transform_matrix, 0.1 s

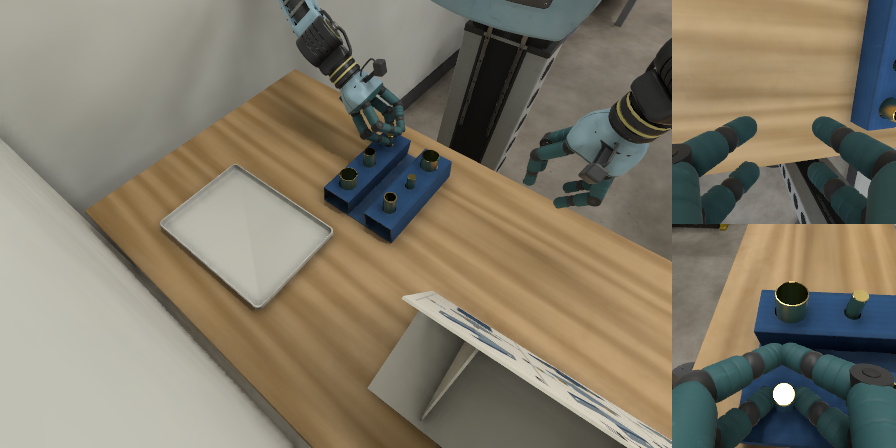R 338 -44 76, -5 79 -62, 100 7 0, 0, tips 18 -6 127, 19 4 127, -19 13 130, -19 -13 130. L 361 252 157, 0 -26 -97, -1 -97 26, 36, tips 19 27 132, 19 -26 131, -19 -26 131, -19 26 132. Base. Camera 840 243 594, -41 -38 -83, -63 77 -3
right matrix: -0.040 0.998 -0.054 0.338 0.614 0.067 0.787 -0.044 0.788 -0.002 -0.615 0.076; gripper: 0.000; thumb: 0.018 -0.006 0.127; index: 0.019 0.004 0.127; middle: -0.019 0.013 0.130; ring: -0.019 -0.013 0.130
left matrix: 1.000 -0.007 0.000 0.361 -0.007 -0.966 -0.258 0.252 0.002 0.258 -0.966 0.157; gripper: 0.036; thumb: 0.019 0.027 0.132; index: 0.019 -0.026 0.131; middle: -0.019 -0.026 0.131; ring: -0.019 0.026 0.132
base: 0.000 0.000 0.000

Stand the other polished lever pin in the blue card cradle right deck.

right matrix: -0.039 0.998 -0.054 0.338 0.614 0.067 0.787 -0.044 0.789 -0.002 -0.615 0.075; gripper: 0.023; thumb: 0.018 -0.023 0.131; index: 0.019 0.023 0.131; middle: -0.019 0.022 0.130; ring: -0.019 -0.022 0.130
left matrix: 1.000 -0.007 0.000 0.361 -0.007 -0.966 -0.258 0.251 0.002 0.258 -0.966 0.157
